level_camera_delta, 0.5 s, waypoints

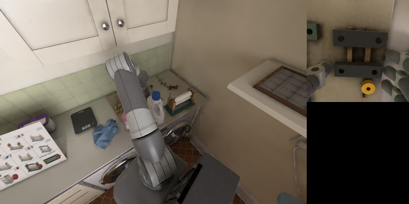R -87 823 705, 0 100 0, 58 0 -82, 90, tips 0 -58 176, 30 55 178, 0 55 178, -30 55 178. Base. Head -49 49. Camera 862, 0 76 65, 100 0 0

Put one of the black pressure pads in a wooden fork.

R500500500500500500487t500505500i500495500m500494500r500495500 B500500500 E501500
